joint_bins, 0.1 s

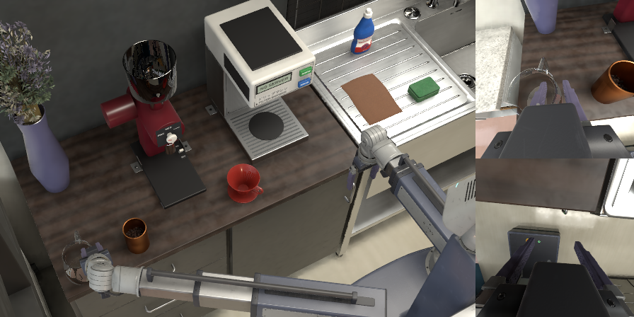R joints 0 2 12 0 -90 0, 464 -170 16, 0 0 -100, 0 -100 0, 80. L joints 55 125 122 43 -67 -67, 599 691 93, 74 -4 -67, -5 -100 0, 32. Torso joints 564. Camera -374 741 1856, 49 -27 -83, -47 -88 1

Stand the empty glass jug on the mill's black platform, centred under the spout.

128 128 128 128 128 128 255 128 128 128 128 128 128 0 128
